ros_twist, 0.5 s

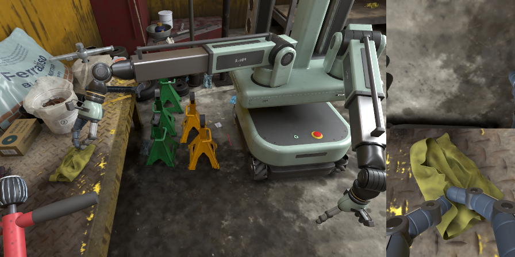R 372 -892 488, 63 -35 -70, -61 -78 -15, 19, tips 0 -7 144, 12 4 143, -12 53 147. L 566 -18 196, 0 0 -100, 0 -100 0, 126, tips 0 75 145, 12 -74 147, -12 -74 147. Camera 916 -546 1024, -73 3 -68, 8 100 -4

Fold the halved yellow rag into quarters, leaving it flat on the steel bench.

right_twist: {linear: {x: 0.004, y: -0.005, z: -0.004}, angular: {x: -0.01, y: 0.00, z: 0.39}}
right_gripper: {position: 0.003}
right_thumb: {thumb_x: 0.000, thumb_y: 0.000, thumb_z: 0.000}
right_index: {index_x: 0.000, index_y: 0.000, index_z: 0.000}
right_middle: {middle_x: 0.000, middle_y: 0.000, middle_z: 0.000}
left_twist: {linear: {x: 0.000, y: 0.000, z: 0.000}, angular: {x: 0.00, y: 0.00, z: 0.00}}
left_gripper: {position: 0.126}
left_thumb: {thumb_x: 0.000, thumb_y: 0.000, thumb_z: 0.000}
left_index: {index_x: 0.000, index_y: 0.000, index_z: 0.000}
left_middle: {middle_x: 0.000, middle_y: 0.000, middle_z: 0.000}
